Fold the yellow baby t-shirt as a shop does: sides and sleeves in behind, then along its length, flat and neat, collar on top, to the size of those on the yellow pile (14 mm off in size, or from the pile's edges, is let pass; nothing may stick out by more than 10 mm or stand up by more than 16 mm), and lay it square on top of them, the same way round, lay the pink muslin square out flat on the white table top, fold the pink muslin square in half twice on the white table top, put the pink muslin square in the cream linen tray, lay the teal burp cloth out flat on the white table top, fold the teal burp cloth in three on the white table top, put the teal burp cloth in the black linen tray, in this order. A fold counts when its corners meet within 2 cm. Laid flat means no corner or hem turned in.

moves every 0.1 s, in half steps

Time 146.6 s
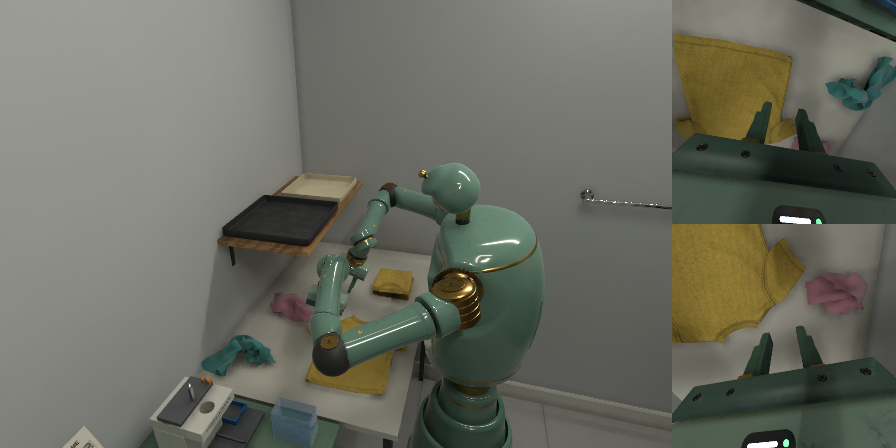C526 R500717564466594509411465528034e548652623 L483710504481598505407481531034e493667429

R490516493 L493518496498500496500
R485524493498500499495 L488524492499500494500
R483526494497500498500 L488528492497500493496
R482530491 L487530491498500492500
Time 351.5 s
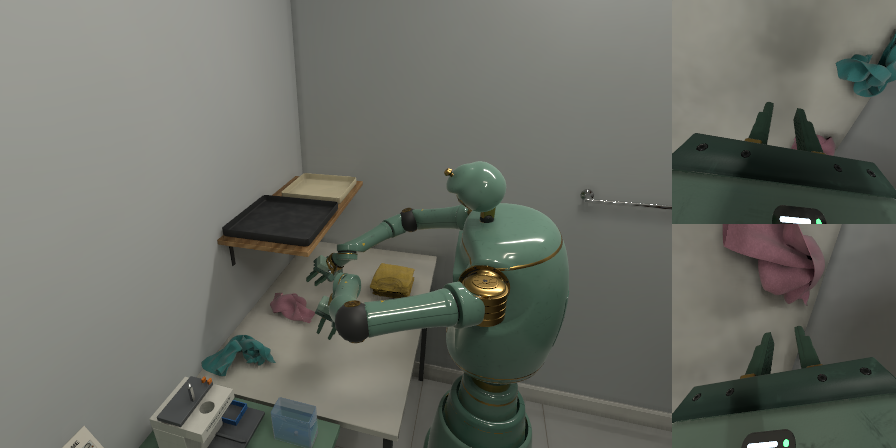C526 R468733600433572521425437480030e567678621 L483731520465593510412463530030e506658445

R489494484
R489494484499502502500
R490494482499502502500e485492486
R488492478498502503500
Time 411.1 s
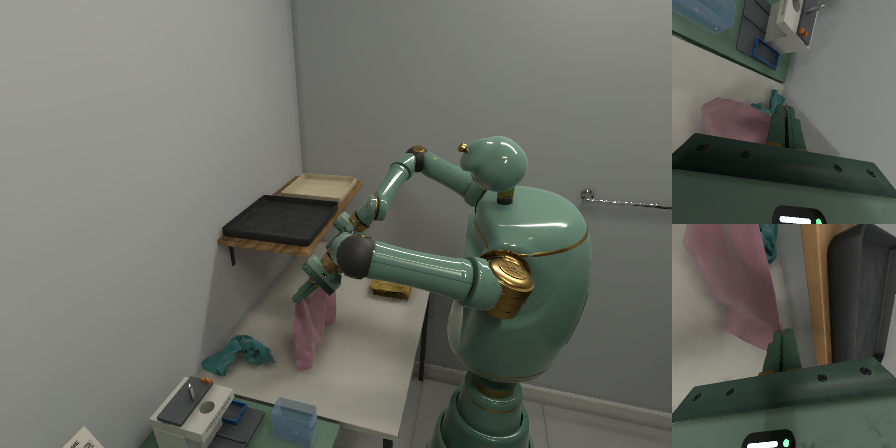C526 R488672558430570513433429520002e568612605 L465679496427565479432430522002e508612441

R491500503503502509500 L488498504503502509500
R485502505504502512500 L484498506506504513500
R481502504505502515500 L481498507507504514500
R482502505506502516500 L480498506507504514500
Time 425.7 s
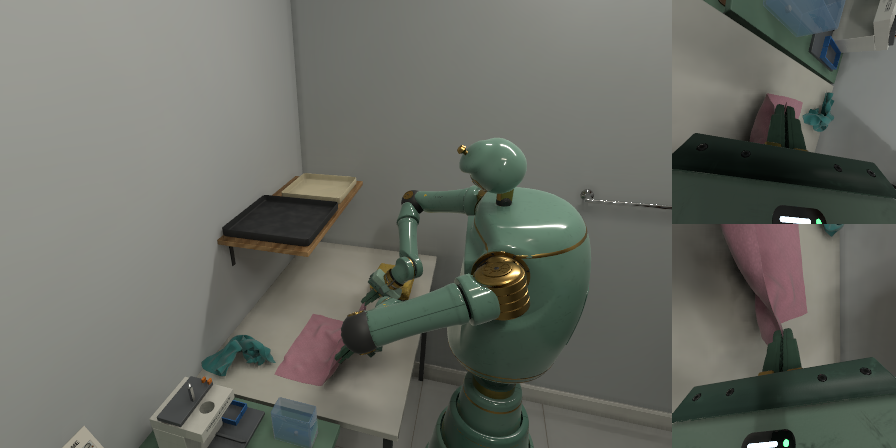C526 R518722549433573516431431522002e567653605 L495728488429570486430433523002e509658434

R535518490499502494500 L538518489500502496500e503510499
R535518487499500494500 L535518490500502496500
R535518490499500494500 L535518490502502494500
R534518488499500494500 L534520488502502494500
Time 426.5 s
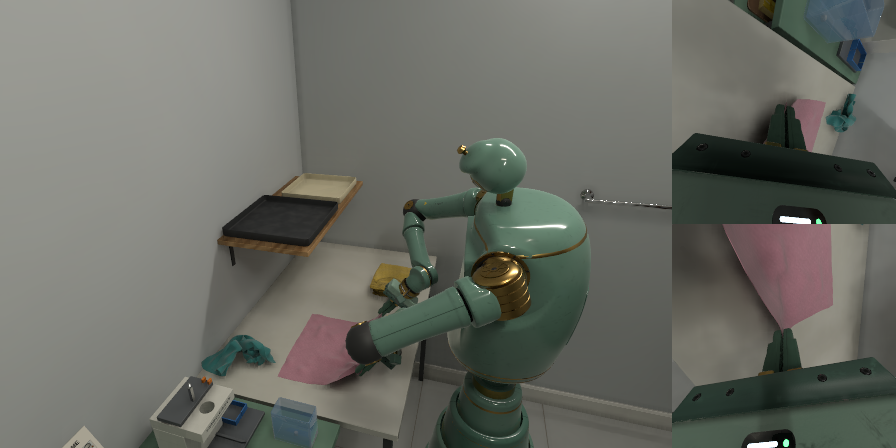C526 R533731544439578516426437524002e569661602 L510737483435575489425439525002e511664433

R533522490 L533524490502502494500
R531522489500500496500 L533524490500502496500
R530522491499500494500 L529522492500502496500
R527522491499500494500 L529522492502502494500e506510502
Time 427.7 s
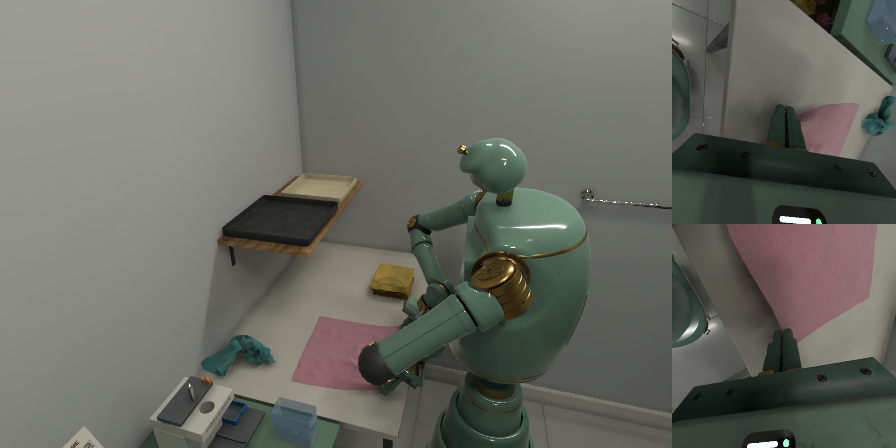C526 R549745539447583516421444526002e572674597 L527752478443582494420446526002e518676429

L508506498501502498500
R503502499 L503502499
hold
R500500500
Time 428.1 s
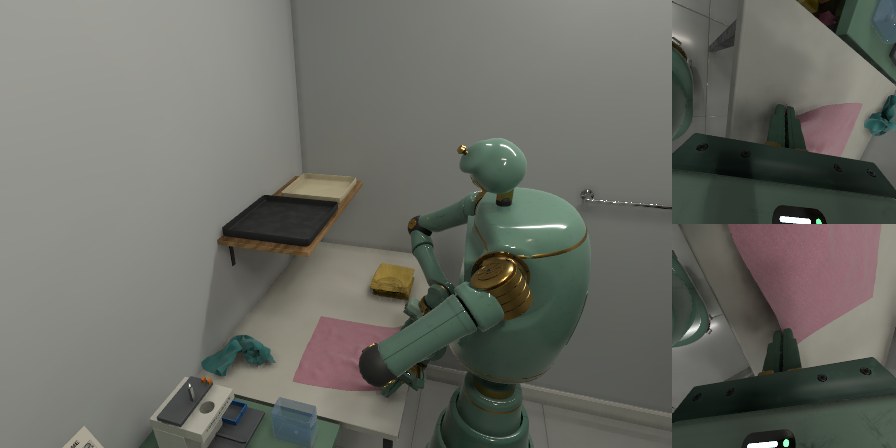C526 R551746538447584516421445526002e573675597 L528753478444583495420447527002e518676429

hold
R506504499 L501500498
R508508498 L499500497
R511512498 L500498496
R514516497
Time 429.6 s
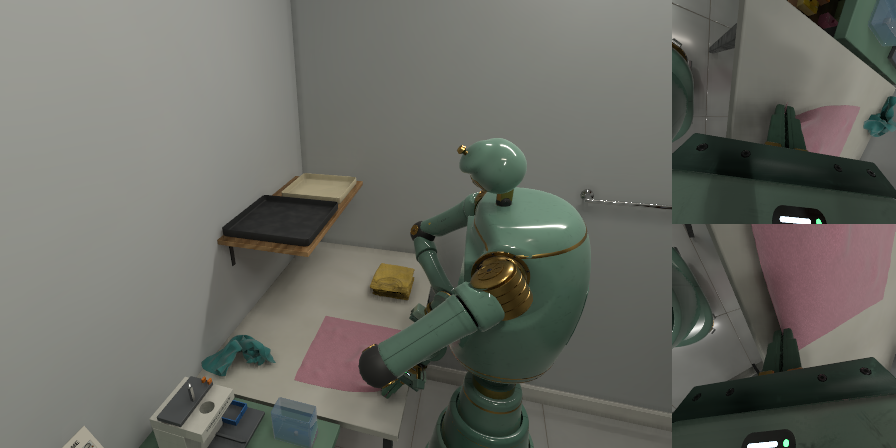C526 R556752537447584516421445526002e575679595 L528753477444583495420447527002e518676427

R497498501500500500509 L497498501500500500509
R494496501 L497498501
R494496501500500500505 L494496501500500500505
R496496502 L496496502
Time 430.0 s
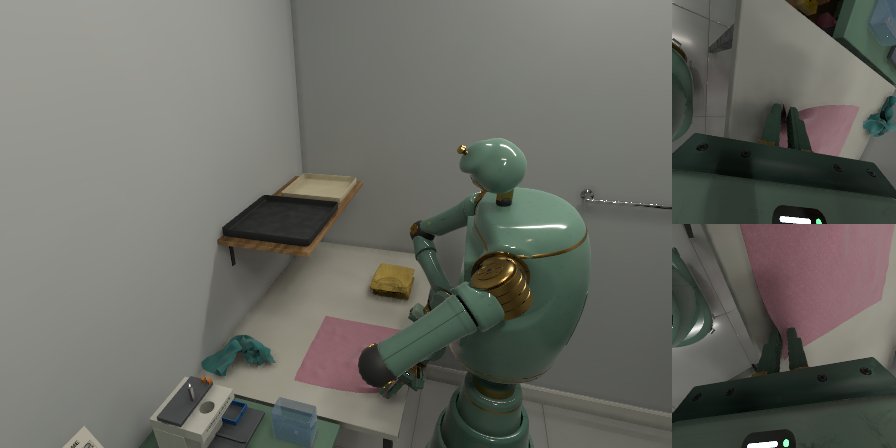C526 R555752537447584516421445526016e575679595 L528752477444583495420447527013e518675427

R499498502
R503498499499500497500 L503498499
R507500497499500494500 L507498497500500496500
R510500495498500492500 L516500494501502491500
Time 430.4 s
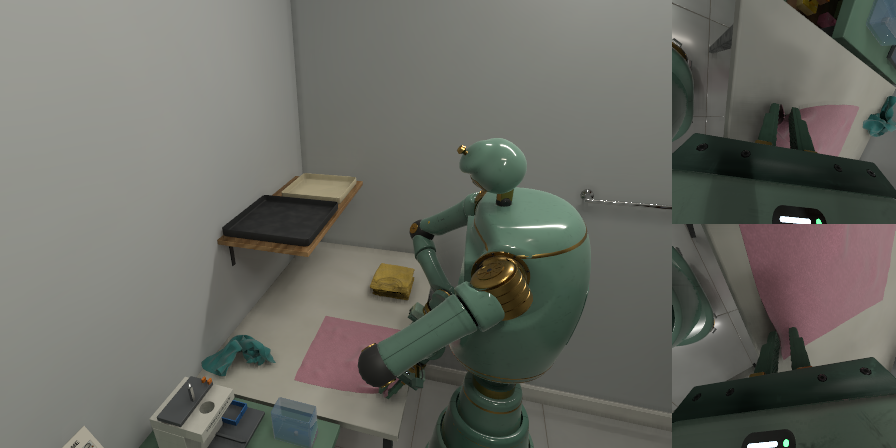C526 R555751537449585515419447526016e574678595 L528752477445583495419448527016e518675427

R516502494496500488500 L523500494502502489500
R519502493495500485500 L527502491501502487500
R519502496495500482500 L528502490501504484500
R519502496495500482500 L527502491501504484500
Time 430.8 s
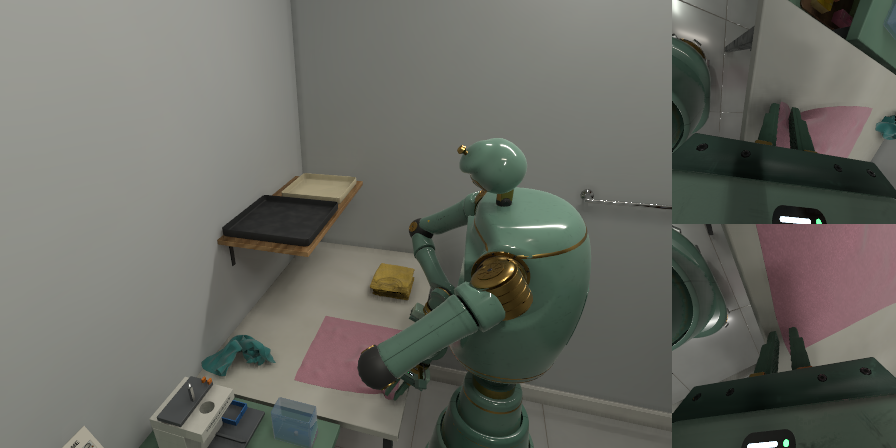C526 R558752536456589513415455527016e573676596 L533752476452587497415454528016e517674424

R518502495495500482500 L525502490501504484500
R515500495496500483500 L520502491501502484500
R510498495497500486500 L515500495503502485500
R507494497496500488500 L508494498503502485500
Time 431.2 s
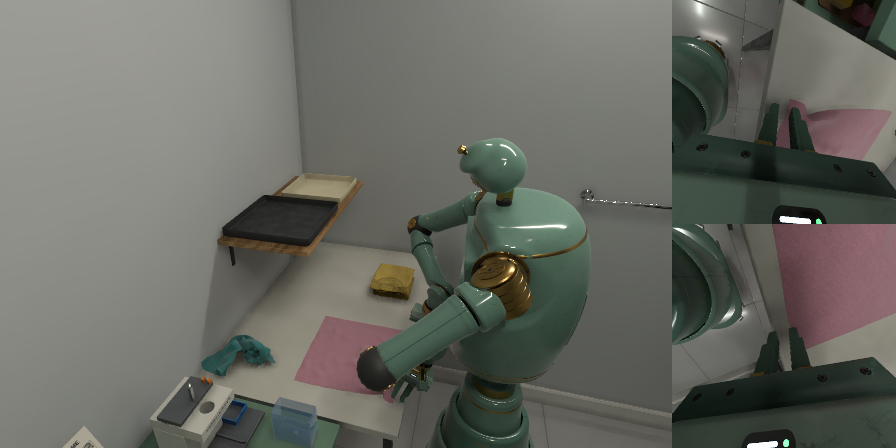C526 R562752535469595510410467529016e572674597 L538752474463593499411465529016e517671421

R506488499497500491500 L504488500503502488500
R504478500497500491500 L504478500504502486500e487470487
R504468498498500492500 L503470499504504486500
R504464498497500493500 L501464498503504488500
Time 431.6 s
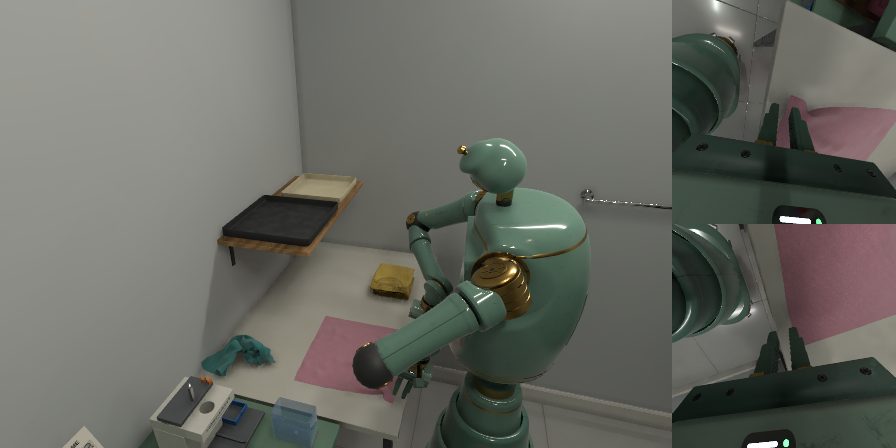C526 R563748535476597507408474529016e571671598 L538748474473596502409474531016e514666418

R503464499497500493500 L501464498505502489500
R502470501499500494500 L503470499504500491500
R500478500 L503476499503500492500
R500488500499500497500
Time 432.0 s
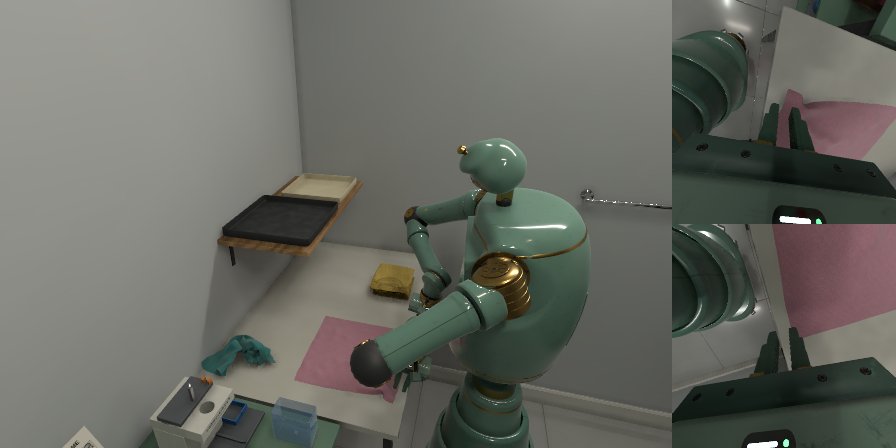C526 R563741535479598506407478530016e569666600 L539742473480598505407479531016e513660413

hold
hold
L502498501
R500498500500502500500e504494498 L500498500500500500511e503492502
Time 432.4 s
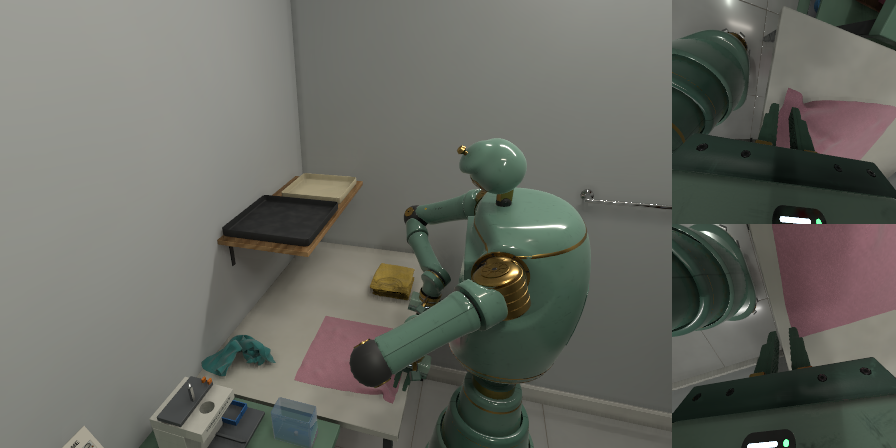C526 R563741535480598506407479530016e569666600 L539741473480598505407480531016e513660413

R493496503500508500500 L493500503499502497500
R487496509498516499500 L485502505497502493512
R481496511497522498500 L477502506497502491500
R474492514495526497505 L473500509497504491511
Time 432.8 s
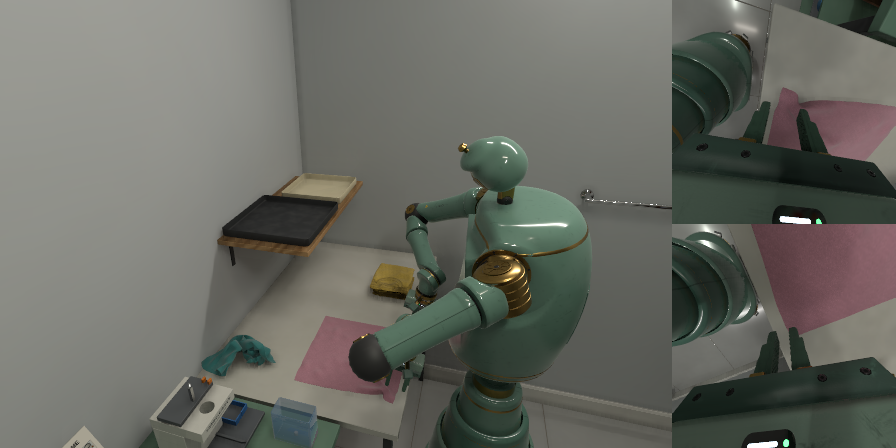C526 R560740536481598507410480540016e570664601 L536741474484599504407484532038e513656414

R474490514495528497500 L470500509495506490500
R473488516495532497500 L470500509496506488511
R470490517496534495500 L469500511496504488500
R468490517496536495500 L469500511496504488511
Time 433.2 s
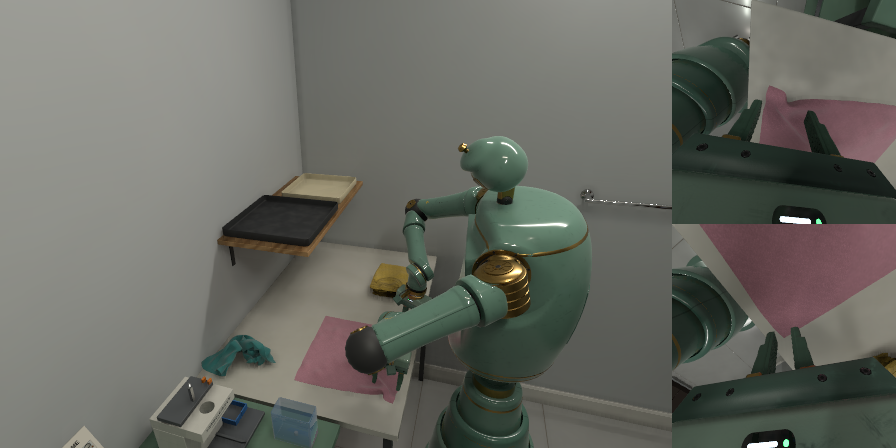C526 R553738540487599507423485562021e571661604 L529742477494600501407494537071e511652415

R466490519493536496500 L473502509497504491500
R468488520493536496504 L476500508498502492512
R469488518493538496500 L480500506497502493500
R468490517496538495500 L485502505
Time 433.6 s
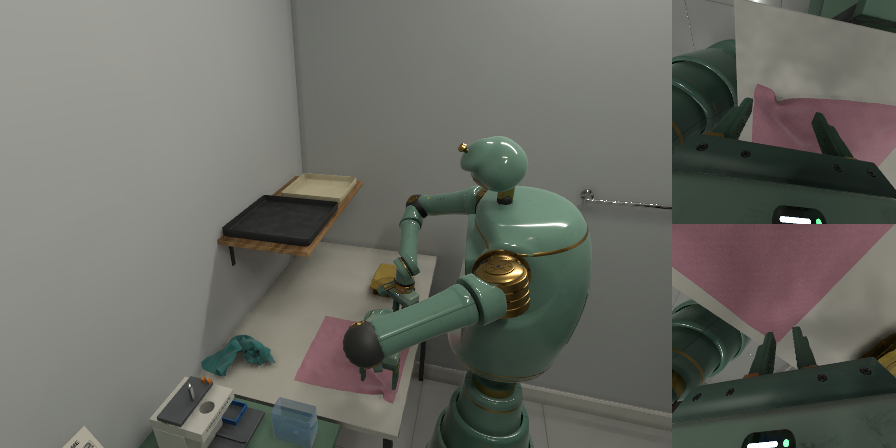C526 R546736544492600505443491582025e572657606 L524742478500600498408501539083e510650417

R468490517496536495500 L492508502
R469490515495534497505 L494514501
R470490517495532497500 L496520500500500500500
R473490516495530497500 L497524501
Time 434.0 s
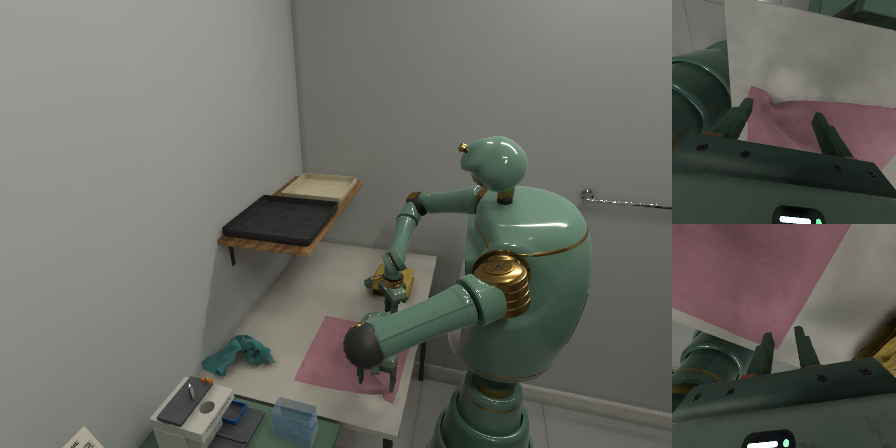C526 R540734547496600504463495593030e571655607 L522745479500600498408501539083e510652418

R475492513495526497500 L497526501
R479492510497522498500 L498526499
R483492508498518499500 L500522500
R487494506498516499500 L502518501
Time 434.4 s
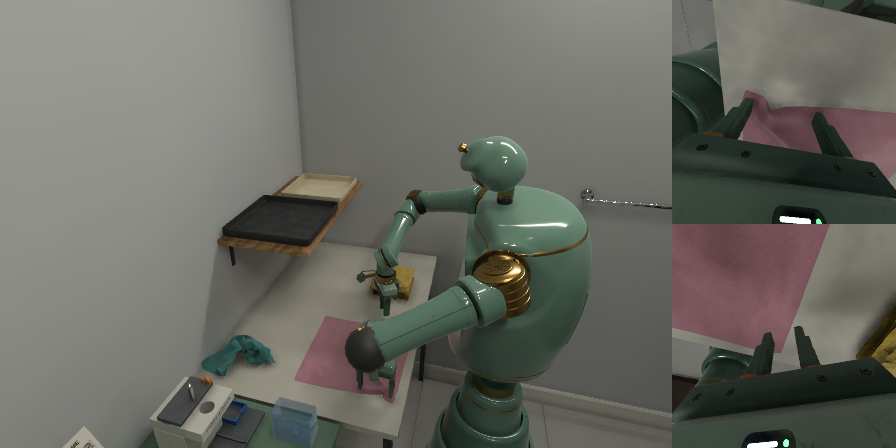C526 R535732550498600501480498598030e571654608 L522751479500600498408501539083e511656419

R493498503 L500510500
hold
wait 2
L500500500
L500502500
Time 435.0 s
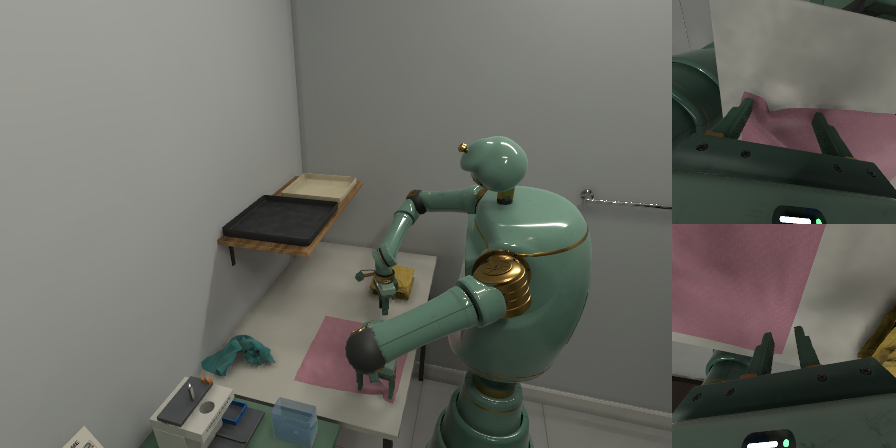C526 R534732550498600501483499598030e571653608 L522752479500600498408501539083e511656419

L500504500
L502504501
L502504501
L500504500
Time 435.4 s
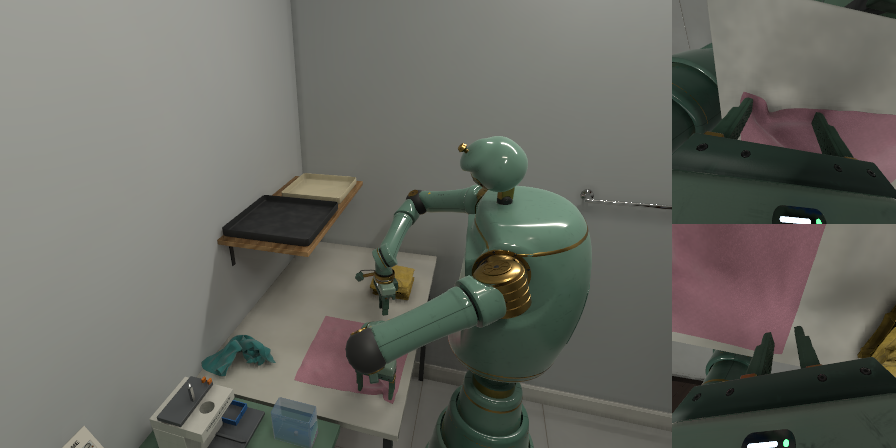C526 R534732550498600501482499598030e571653608 L522753479500600498408501539083e511657420

L500504500
L500504500
L500504500
L500504500
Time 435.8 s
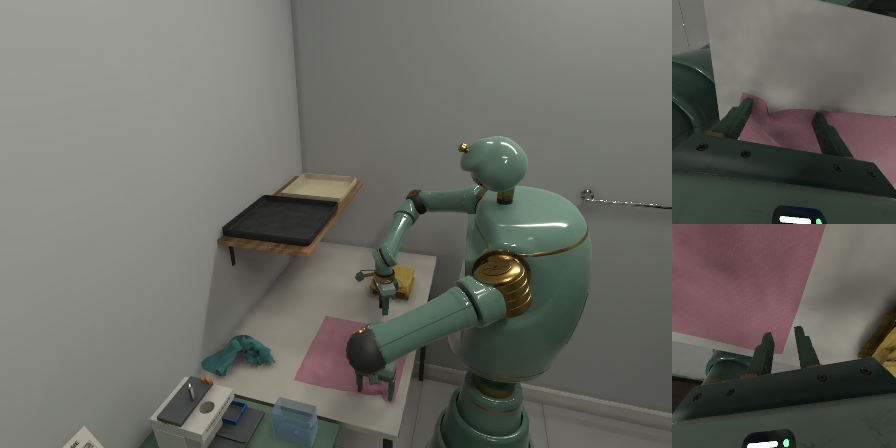C526 R534732550498600501482499598030e571653608 L522754479500600498408501539083e511658420

L500504500
hold
L500500500
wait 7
L501502498
hold
L503502499500500500503
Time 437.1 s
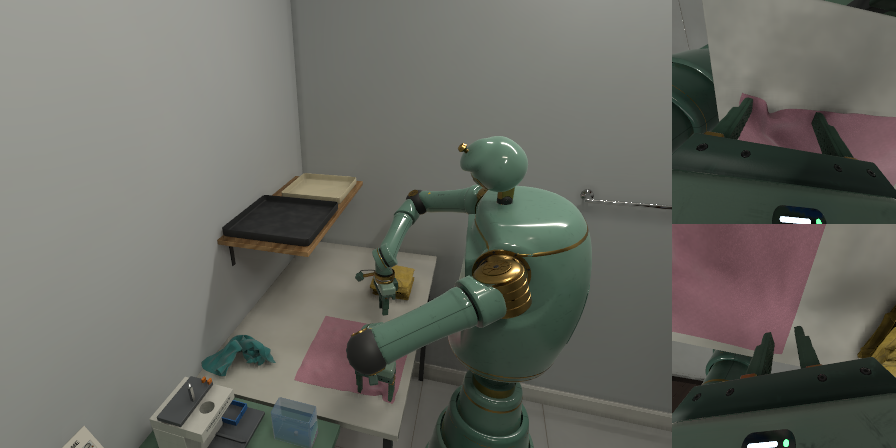C526 R534732550498600501482499598030e571653608 L522754479500600498408501539083e511658420

hold
L504500498500500500504
L506502499
L506502499500500500504
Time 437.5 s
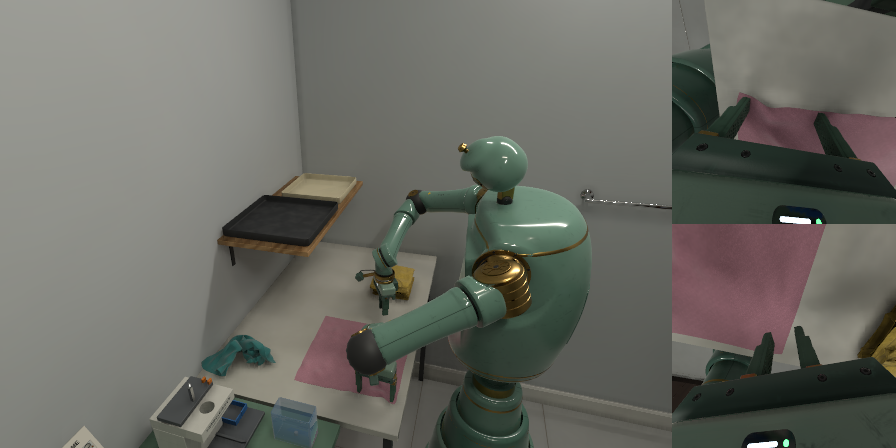C526 R534732550498600501482499598030e571653608 L522754479500600498408501539090e511658420

L507502497
L505504496500500500503
L505504496
L505504496500500500504
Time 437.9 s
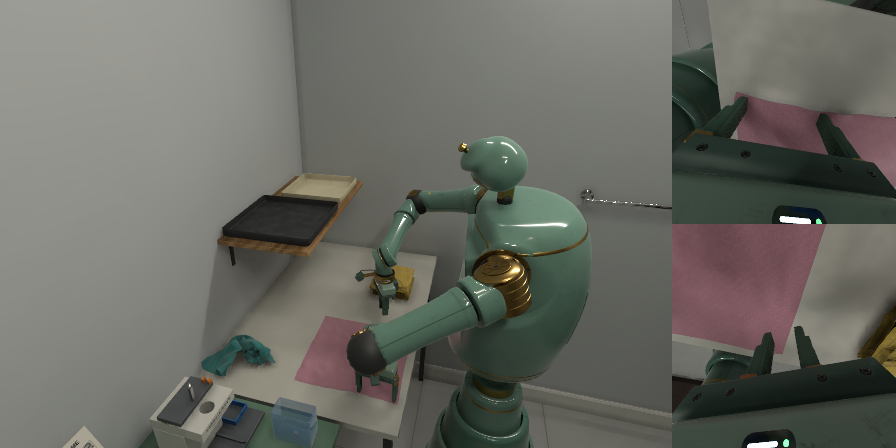C526 R534732550498600501482499598030e571653608 L523754479500600498408501539097e512658420

L507504497
L507504497
hold
hold
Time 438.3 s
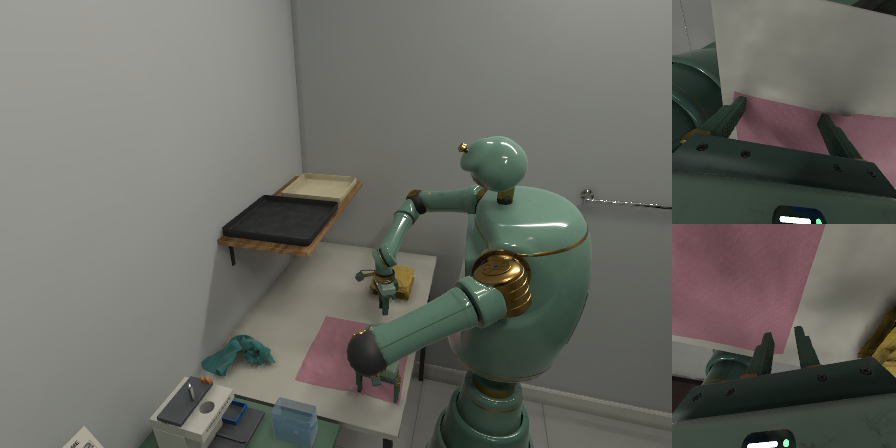C526 R534732550498600501482499598030e571653608 L524754478500600499408501539100e512658419

L502504497
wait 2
R494500501500508500500 L502496497
R491500503500516500500 L502490497
R485498505500522500500 L498482499
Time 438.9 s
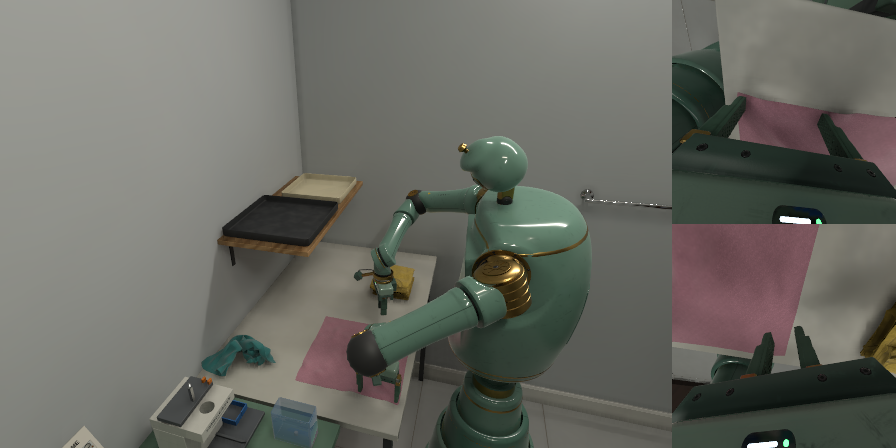C526 R533732551499600501490499600030e571653607 L524753478500600498408501539101e512658419

R481498507500528500500 L497478501
R478498508500532500500 L500478500
R478498508500532500500 L500478500500500500490
R478498508500534500500 L494474501
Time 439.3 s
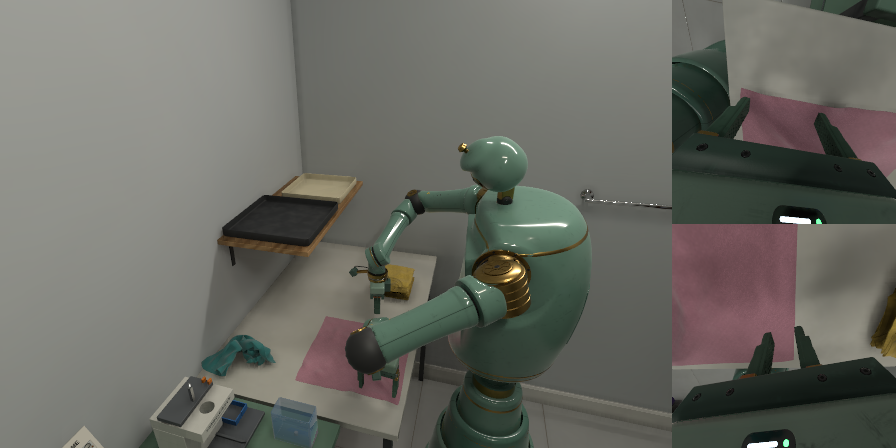C526 R529732552499600501510499599030e570653606 L523749478500600499408501539091e511655418

R476498508499536502500 L491472503500498500490
R476498508499536502500 L487472506
R477498509500534500500 L481472507500498500490
R478500508500532500500 L477472509500498500500
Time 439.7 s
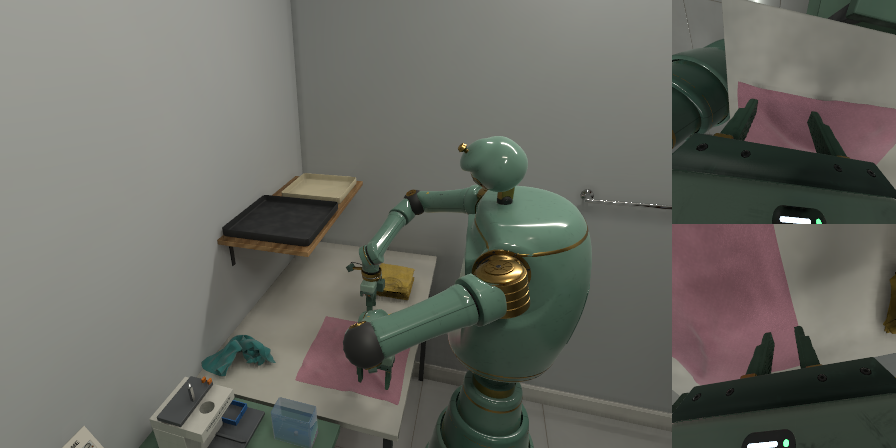C526 R524732554499600501536499593030e569653605 L521743479500600499407501538071e510651417

R478500508500532500500 L475472510500498500489
R481500507500530500500 L475474510498498499500
R484498506500526500500 L476476508498498499490
R487498506500520500500 L481480507500498500500
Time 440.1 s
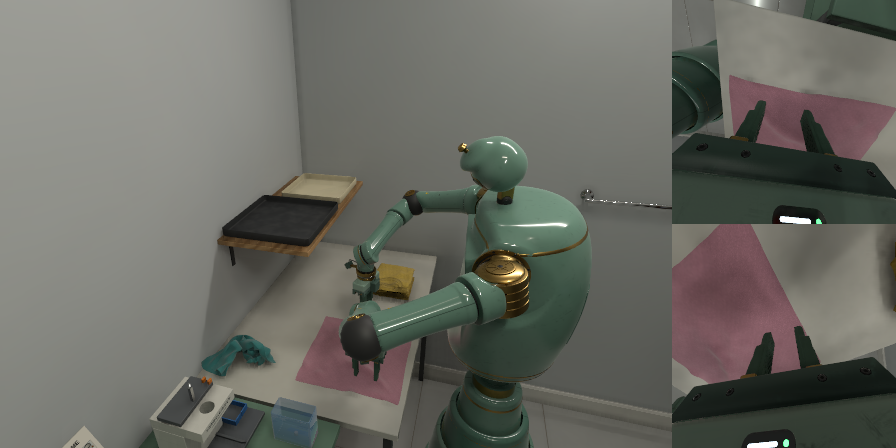C526 R519732556500600501557499582030e567652604 L514737481501600498407501536050e509647418

R489498502502514501500 L485484505
R494498501502508501500 L493490503500498500500
hold
hold
hold
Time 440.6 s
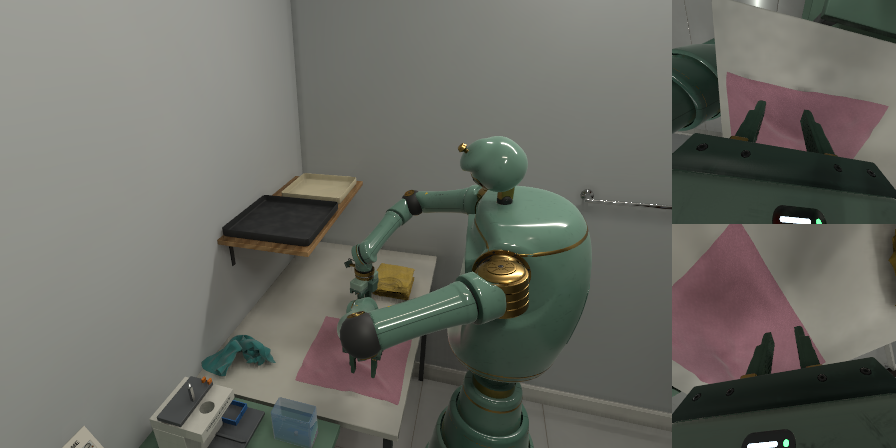C526 R518732556500600502561499579030e567652604 L513735482501600498406501535050e508645418

B502500500
B506500500
B511499500
B516499500
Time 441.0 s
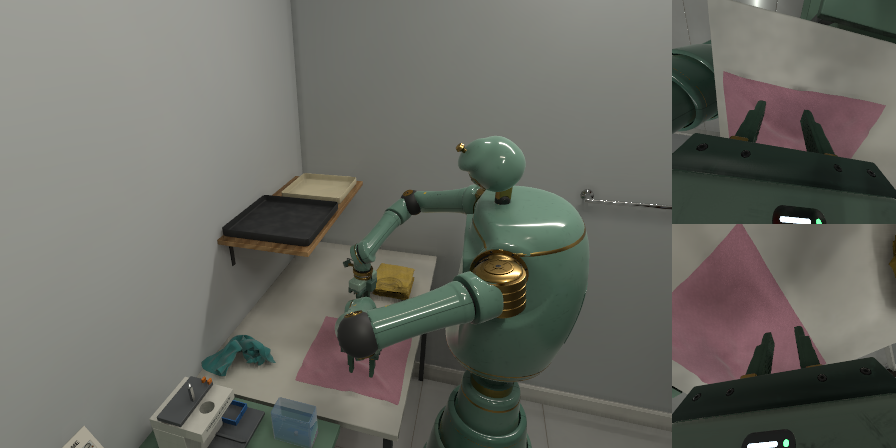C526 R516732557499600502561499579030e564652605 L511735483501600498406501535050e506645419

B520499500
B521499500
B519499500
B514500500
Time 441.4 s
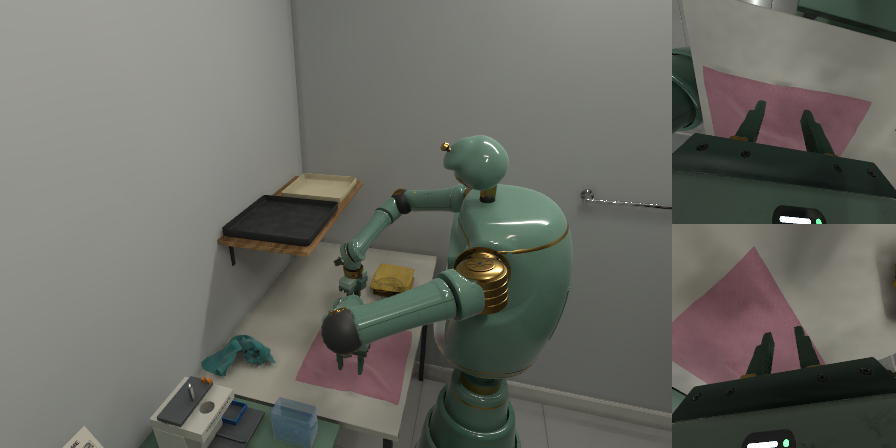C526 R508732560500600502561499579030e557652607 L503735486501600498406501535050e498645422

B508500500
hold
hold
hold
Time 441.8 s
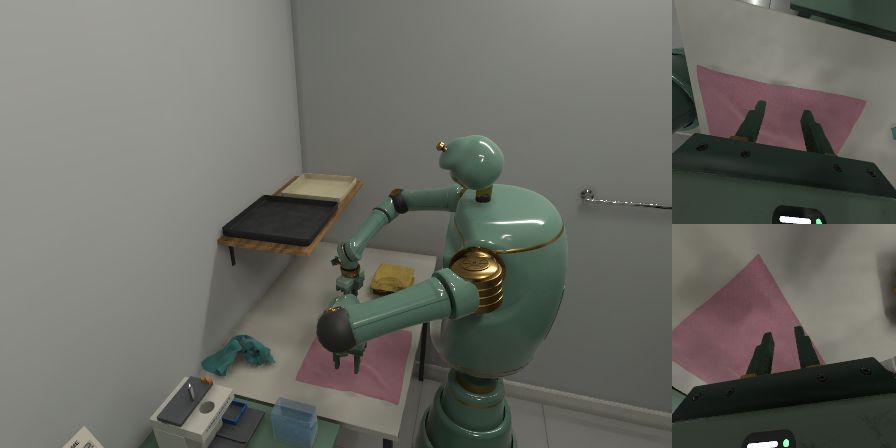C526 R506732561500600502561499579030e555652608 L501735486501600498406501535050e496645423

hold
R494504501500508500500 L489502502
R492508502500516500500 L480504506500498500494
R489512502499520502500 L470504509
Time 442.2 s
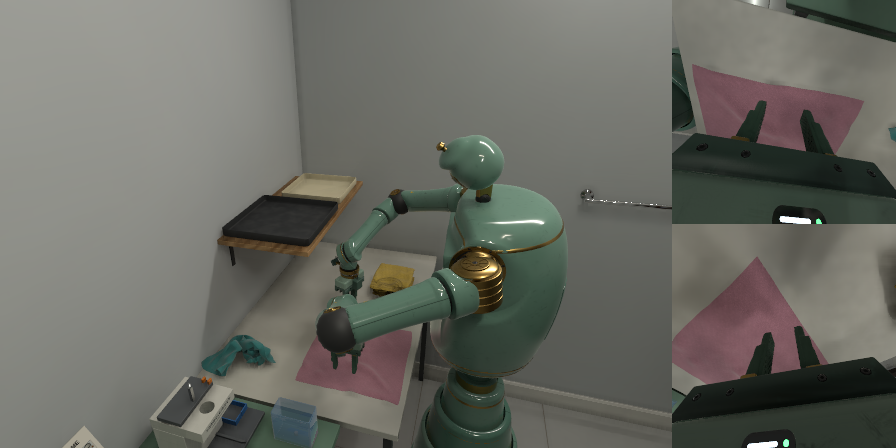C526 R505733561500600502566499575030e554653607 L499736487501600498406501535044e496646423

R486514503501524503500 L466506512
R484516506501526503500 L461508513
R483518504499528502500 L458508513500498500495
R483518504499530502500 L456508512
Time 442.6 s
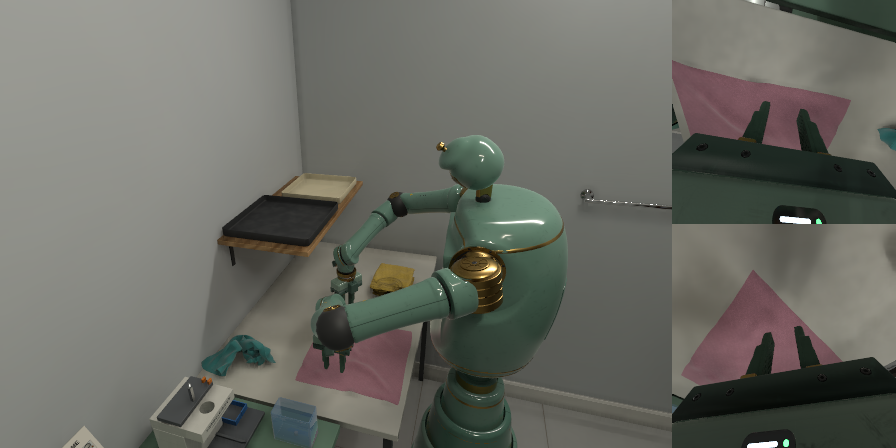C526 R502736562499600501579500562030e553655606 L491738489501600498406502534039e496647427

R481518504501532503500 L455508514502498501500
R480518506501532503500 L455508514502498501500
R480518506499532502500 L457510515500498500491
R482518505499532502500 L458510513499498502500
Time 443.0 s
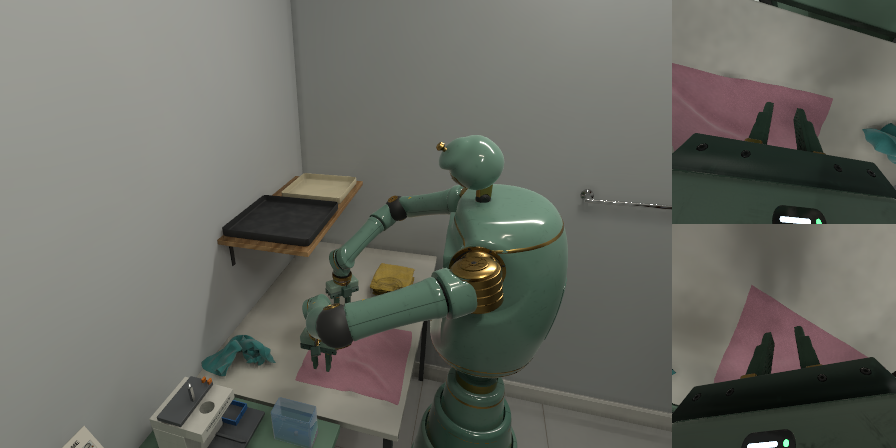C526 R497741563498600502591501541030e552657603 L481740492502600498405502532030e496649431

R481518507501532503500 L459508512501496503500
R480514506501530503500 L465508510
R481512504500530500500 L470510509500498500500
R482512505499528497500 L471512508500498500500
